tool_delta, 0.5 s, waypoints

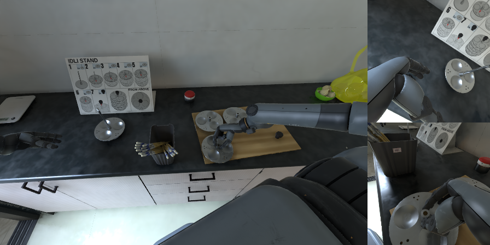R 163 611 370, -29 87 -41, -73 7 67, 3, tips 16 33 124, 25 60 125, 6 44 68, -13 41 60. L -499 505 317, 81 57 15, 52 -56 -64, 96, tips 17 13 122, 29 -106 123, 6 -107 125, -18 -107 121. Camera 655, 0 77 64, 100 0 0

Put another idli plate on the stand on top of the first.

R533512444497500505497t503511497i499490497m500500496r500501498 L500500500
